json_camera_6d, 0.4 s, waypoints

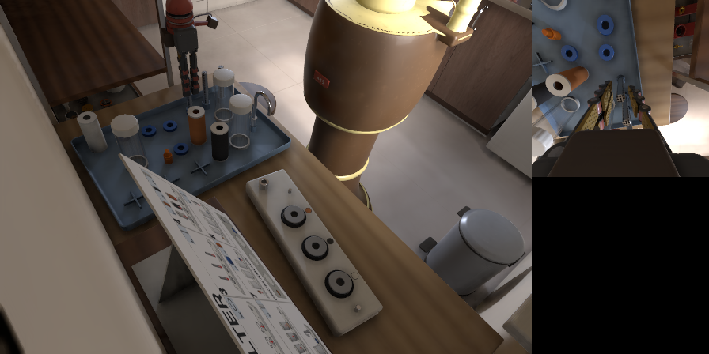R -218 -259 983, -7 64 77, -47 -70 53, 33. Base. Camera 720, 8 -63 -77
{"arm": {"position": [-0.218, -0.259, 0.983], "rotation": [-0.877, 0.324, -0.354, -0.474, -0.700, 0.535], "gripper": 0.033}, "base": [0.000, 0.000, 0.000]}

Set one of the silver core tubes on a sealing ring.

{"arm": {"position": [-0.219, -0.251, 0.993], "rotation": [-0.877, 0.321, -0.357, -0.474, -0.700, 0.534], "gripper": 0.033}, "base": [0.000, 0.000, 0.000]}
